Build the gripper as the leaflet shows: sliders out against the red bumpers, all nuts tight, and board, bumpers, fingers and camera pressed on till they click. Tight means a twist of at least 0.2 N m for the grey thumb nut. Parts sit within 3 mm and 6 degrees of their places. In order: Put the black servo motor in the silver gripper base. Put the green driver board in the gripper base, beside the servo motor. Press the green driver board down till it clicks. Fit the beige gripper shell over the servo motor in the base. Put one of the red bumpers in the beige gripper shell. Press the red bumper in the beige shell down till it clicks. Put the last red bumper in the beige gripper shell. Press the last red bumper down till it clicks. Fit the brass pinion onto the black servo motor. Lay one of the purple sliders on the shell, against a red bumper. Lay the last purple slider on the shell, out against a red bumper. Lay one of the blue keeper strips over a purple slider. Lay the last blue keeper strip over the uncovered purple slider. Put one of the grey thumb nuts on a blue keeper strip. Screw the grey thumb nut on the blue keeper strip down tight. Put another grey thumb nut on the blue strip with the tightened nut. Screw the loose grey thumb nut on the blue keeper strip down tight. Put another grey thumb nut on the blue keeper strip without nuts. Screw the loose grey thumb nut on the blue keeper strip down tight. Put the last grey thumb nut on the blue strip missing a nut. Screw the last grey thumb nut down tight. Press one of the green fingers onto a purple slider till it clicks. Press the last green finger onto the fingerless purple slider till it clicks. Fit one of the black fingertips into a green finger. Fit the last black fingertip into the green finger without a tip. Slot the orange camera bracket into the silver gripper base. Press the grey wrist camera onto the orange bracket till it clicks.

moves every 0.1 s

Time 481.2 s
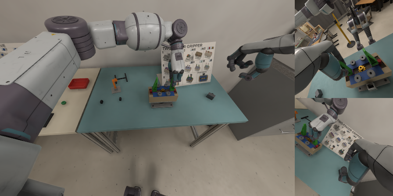C551 R595565338500600500473500596014t524534633i526582635m509554593e670531221 L537596360505600494482507598003t522459652i524426654m509444578e436534345 E511551

L500505500
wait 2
Lt501493498i501507498
Lt500501500i500501500
Li500499500
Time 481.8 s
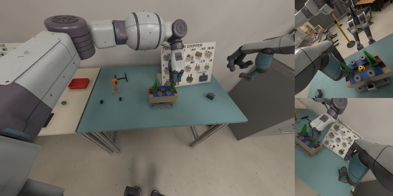C551 R595565338500600500473500596014t524534633i526582635m509554593e670531221 L537597360505600494482507598005t522461653i524425654m509444578e436533345 E511551

hold
Lt501500500i500499500
L500498500t500501500i500499500
L498485500t500505500i499495500m500500501
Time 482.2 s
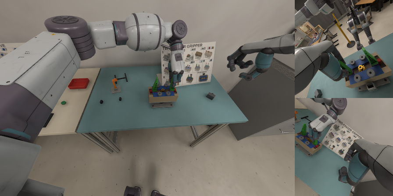C551 R595565337500600500473500596014t524534633i526582635m509554593e669531221 L537597360505600494482507598008t522462653i524423655m509444578e435534345 E511551

L495470500500501500500t500510500i499490500m500500502e496484499
L486460500t500509500i499490500m500501508e489477498
L475460500500502501500i499494500m500500507e480478496
L461470500m500500507e467485494
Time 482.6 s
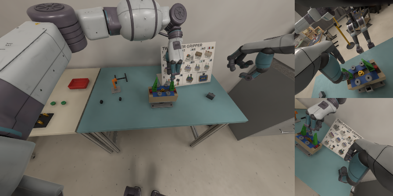C551 R595565337500600500473500596014t524534633i526582635m509554593e669531221 L530582360505600494484506598022t522471653i522413655m509445585e430526344 E511551

L452483501500501501500m500500507e459491492
L447498502500501501500e456499491
L446508501500502501500m500501504e456506490
L448516501499502501500m500500502e458509489
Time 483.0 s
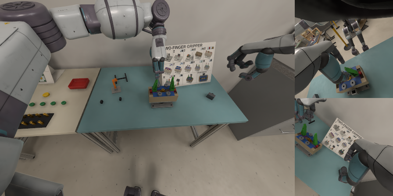C551 R595565337500600500473500596014t524534633i526582635m509554593e670531221 L509581360504600495486506599022t522472653i522413655m509446592e413525340 E511551

L450519501499502501500e461509488
L451522501e463508487
L452524501500502501500e464510486
L453528500e466513486
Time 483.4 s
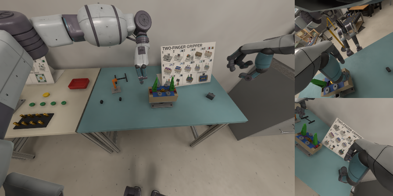C551 R595565338500600500473500596014t524534633i526582635m509554593e670531221 L489591360504600495488506599022t522472653i522413655m509446592e397529335 E511551

L454529501500502501500e469513486
L455530501e470512485
L456531500500502501500e472512485
L457533500e474513485
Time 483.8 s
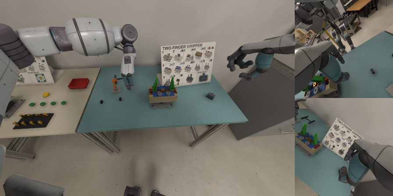C551 R595565337500600500473500596014t524534633i526582635m509554593e670531221 L471603360503600495490506599022t522472653i522413655m509446592e385534328 E511551

L459533501500502501500e476512485
L461534501e480512487
L465534500500501501500e484512489
L473531500500501501500
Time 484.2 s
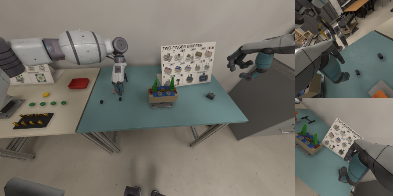C551 R595565337500600500473500596014t524534633i526582635m509554593e670531221 L456617360502600494492506599022t522472653i522413655m509446592e376539322 E511551

L480527500
L490517500500501501500
hold
hold
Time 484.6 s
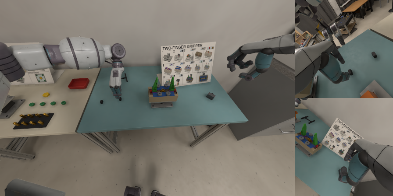C551 R595565338500600500473500596014t524534633i526582635m509554593e670531221 L452623360502600494493506600022t522472653i522413655m509446592e374543321 E511551

hold
hold
L500511500
L500521501
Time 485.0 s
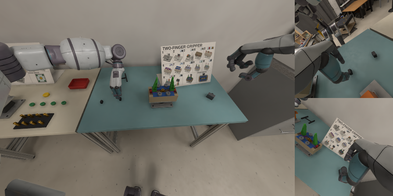C551 R595565338500600500473500596014t524534633i526582635m509554593e670531221 L452625360501600494493506600022t522472653i522413655m509446592e374543321 E511551

L500527500e505509503
L500523501
L500517500
L500513499
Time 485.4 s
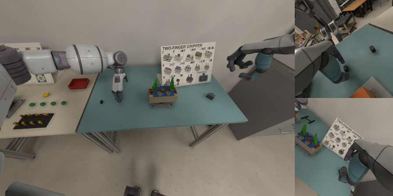C551 R595565338500600500473500596014t524534633i526582635m509554593e669531221 L452634360501600494493506600022t522472653i522413655m509446592e376547322 E511551

L500507499
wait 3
Lt499498500i500503500
Lt500496500i501504500
Li501505500
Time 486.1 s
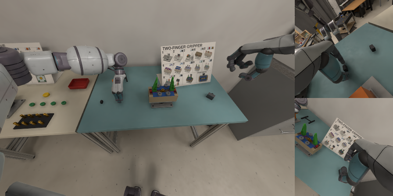C551 R595565338500600500473500596014t524534633i526582635m509554593e670531221 L452635360501600494493506600019t521470653i523415655m509446592e376548322 E511551

Li500504500
Lt500497500i500504500
Li500504500
Li501504500
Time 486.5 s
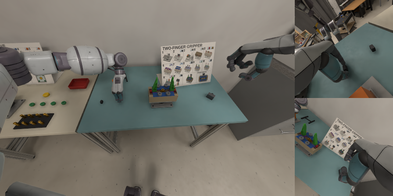C551 R595565338500600500473500596014t524534633i526582635m509554593e670531221 L452635360501600494493506600013t522466653i523420655m509446592e376548322 E511551

Lt500497500i501504500
Li501504500
Lt500497500i500504500
Lt500497500i500504500
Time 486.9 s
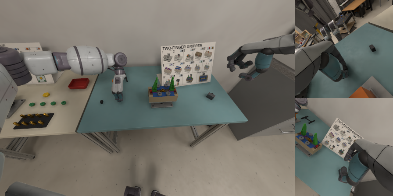C551 R595565338500600500473500596014t524534633i526582635m509554593e670531221 L452635360501600494493506600009t522464653i524424655m509446592e376548322 E511551

Lt500501500i499500500
Lt500497500i501503499
Lt500493498i501507497m500500496
Lt501490498i502510497
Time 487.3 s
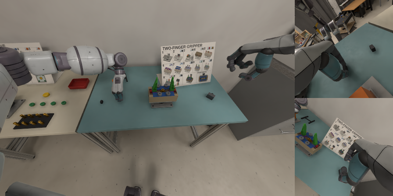C551 R595565338500600500473500596014t524534633i526582635m509554593e670531221 L452635360501600494493506600007t522463653i524426654m509445590e376548322 E511551

Lm500500496
L500499500t501490498m500500496
L500497500m500500496
L500493500m500500496
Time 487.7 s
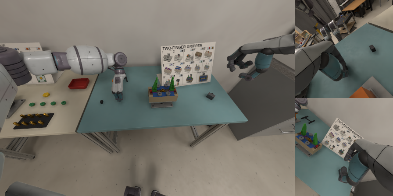C551 R595565338500600500473500596014t524534633i526582635m509554593e670531221 L452634360501600494493506600006t522462653i524426655m509445585e376547322 E511551

L500489500m500500496
L500484500
L500481500m500500496e497490499
L501483500
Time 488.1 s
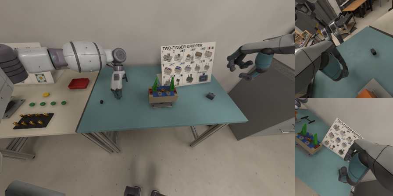C551 R595565337500600500473500596014t524534633i526582635m509554593e670531221 L452627360501600495493505600006t522462653i524426655m509445581e375545321 E511551

L500490500
Lm500499498
hold
hold
hold
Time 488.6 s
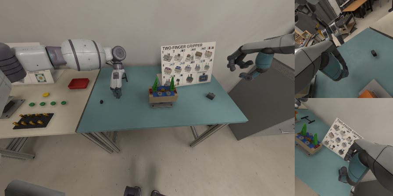C551 R595565337500600500473500596014t524534633i526582635m509554593e670531221 L452626360501600494493506600007t522462653i524426655m509444578e375543321 E511551

L512491500500499500500
L523480499
L534471499501498501500e515488511
L537468498501497501500e517486512
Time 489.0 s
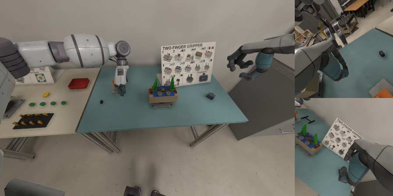C551 R595565337500600500473500596014t524534633i526582635m509554593e670531221 L462618359501600495490505599007t522462653i524426655m509444578e378541324 E511551

L540466498500497500500e520486513
L540466498500497500500e521487513
L540466498500497500500e524486514
L540467498500497500500e524487513
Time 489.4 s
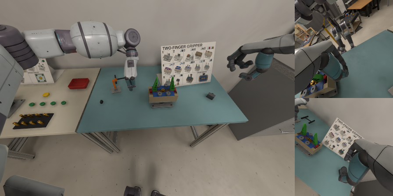C551 R595565337500600500473500596014t524534633i526582635m509554593e670531221 L478604359500600495486505599007t522462653i524426655m509444578e387535329 E511551

L542466499500497500500e526486513
L542468498500497500500e528486513
L542468498500497500500e528486512
L542468498500497500500e529485511
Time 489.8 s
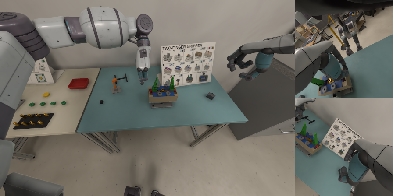C551 R595565338500600500473500596014t524534633i526582635m509554593e669531221 L495590358500600496482504598007t522462653i524426655m509444578e398530335 E511551

L539472498501497500500e528486510
L536475498e527489509
L531481499500498500500e523492507
L526486499e521494506
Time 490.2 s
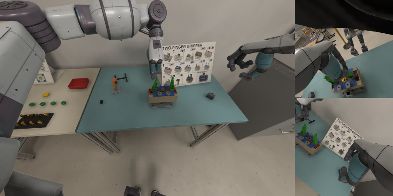C551 R595565337500600500473500596014t524534633i526582635m509554593e669531221 L509580358499600496479504598007t522462653i524426655m509444578e409524339 E511551

L520495499e515498504
L514501500500499499500e511499503
L508503500e504501501
hold
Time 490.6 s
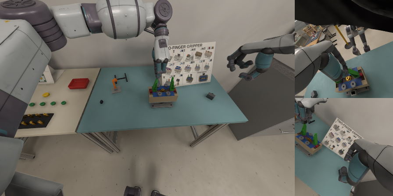C551 R595565338500600500473500596014t524534633i526582635m509554593e669531221 L514581358500600496478504597007t522462653i524426655m509444578e414524340 E511551

hold
hold
hold
L500501500500501500500
L500503501500502500500
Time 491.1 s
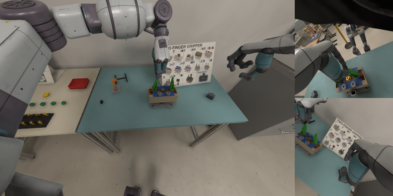C551 R595565337500600500473500596014t524534633i526582635m509554593e670531221 L514581358500600496478504598007t522462653i524426655m509444578e414524340 E511551

L500504501
L500504500
L500504500t502491498
L500504500
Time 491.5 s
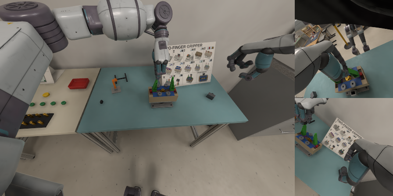C551 R595565337500600500473500596014t524534633i526582635m509554593e669531221 L514582358500600496480504598007t522462653i524426655m509444578e415525340 E511551

hold
L500501500
hold
hold
L500503500
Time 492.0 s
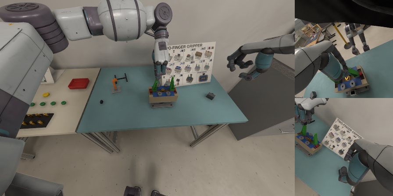C551 R595565337500600500473500596014t524534633i526582635m509554593e669531221 L514583358500600496480504598007t522462653i524426655m509444578e415526340 E511551

L500507500
L500507500
L500505500
hold
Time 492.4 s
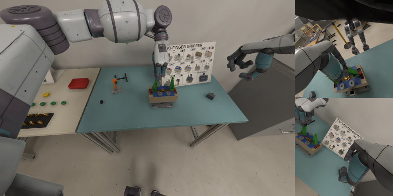C551 R595565337500600500473500596014t524534633i526582635m509554593e669531221 L514585358500600496480504598007t522462653i524426655m509444578e415527340 E511551

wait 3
Lt501495499i500504499
Lt500501500i500501500
Li500499500
Lt500501500
Lt500501500i500499500
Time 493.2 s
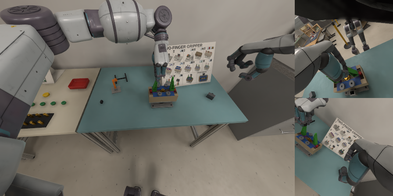C551 R595565338500600500473500596014t524534633i526582635m509554593e670531221 L514585358500600496480504598009t522464653i524425655m509444578e415527341 E511551

L498501500i500499500
L486504500500501500500t500505500i499495500m500500501e489500497
L471509499500502500500t500508500i498488500m500501506e476502493
L457513498499502500500i498490500m500502509e465504489
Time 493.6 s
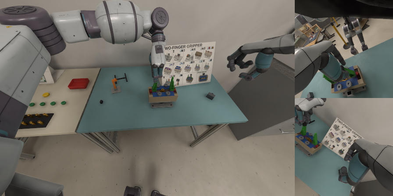C551 R595565337500600500473500596014t524534633i526582635m509554593e669531221 L509587358500600496481504598016t522468653i523419655m509445580e410527339 E511551

L450514498499502500500t500503500m500502509e462506487
L448515499500503500500m499500507e460509485
L448516498500503500500m500500503e460508483
L448517498499503500500m500500503e460508481
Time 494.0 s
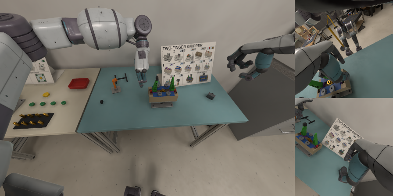C551 R595565337500600500473500596014t524534633i526582635m509554593e670531221 L488594356500600496485504599021t522471653i522413655m509446590e394531333 E511551

L448515498499503500500m500500503e462506480
L448517498499503500500e465507480
L448517498500503501500e466507479
L449518498500503501500m500499501e467507478
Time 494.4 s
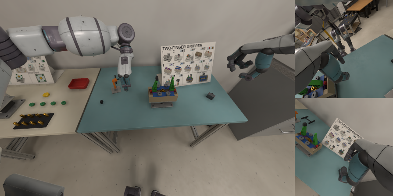C551 R595565338500600501473500596014t524534633i526582635m509554593e670531221 L467600356501600495489505599021t522471653i522413655m509446592e379533324 E511551

L449518498500503501500e469507478
L449518498499503500500e470506477
L449519498499503500500e472506477
L450520498500503500500e474506477
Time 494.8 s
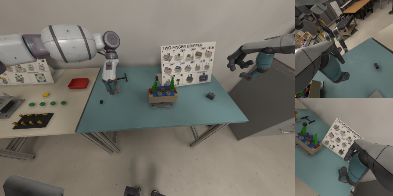C551 R595564337500600500473500596014t524534633i526582635m509554593e669531221 L446607354502600495493505600021t522471653i522413655m509446593e366536315 E511551

L450521498500503501500e477506478
L452522498500503501500e479507479
L456522499500503501500e482507481
L465523499e487507486
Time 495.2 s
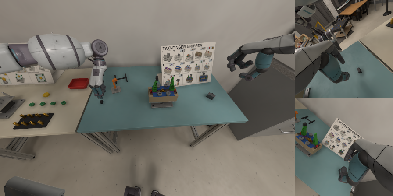C551 R595565337500600500473500596014t524534633i526582635m509554593e670531221 L427617353501600495497505600021t522471653i522413655m509446593e358539306 E511551

L475521499500502500500e492505491
L487514499
hold
L500500501
